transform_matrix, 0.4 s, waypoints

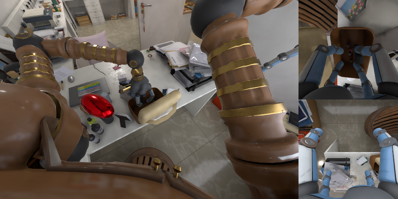R 551 -433 475, 0 0 -100, 0 100 0, 195, tips 0 -110 179, 109 0 179, 0 109 179, -109 0 179. L 452 174 192, -7 -8 -99, -10 99 -7, 58, tips 0 41 179, 34 0 177, 0 -37 177, -41 -2 179. Camera 105 22 738, 54 16 -82, 28 -96 0
right matrix: -1.000 0.000 -0.002 0.551 0.000 1.000 -0.002 -0.433 0.002 -0.002 -1.000 0.475; gripper: 0.195; thumb: 0.000 -0.110 0.179; index: 0.109 0.000 0.179; middle: 0.000 0.109 0.179; ring: -0.109 0.000 0.179
left matrix: -0.992 -0.104 -0.073 0.452 -0.098 0.992 -0.082 0.174 0.081 -0.074 -0.994 0.192; gripper: 0.058; thumb: 0.000 0.041 0.179; index: 0.034 0.000 0.177; middle: 0.000 -0.037 0.177; ring: -0.041 -0.002 0.179

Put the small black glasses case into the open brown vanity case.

right matrix: -1.000 0.000 -0.001 0.551 0.000 1.000 -0.001 -0.432 0.001 -0.001 -1.000 0.475
left matrix: -0.992 -0.104 -0.073 0.452 -0.098 0.992 -0.082 0.175 0.081 -0.074 -0.994 0.153; gripper: 0.043; thumb: 0.000 0.037 0.178; index: 0.035 0.000 0.177; middle: 0.000 -0.038 0.178; ring: -0.035 0.001 0.177
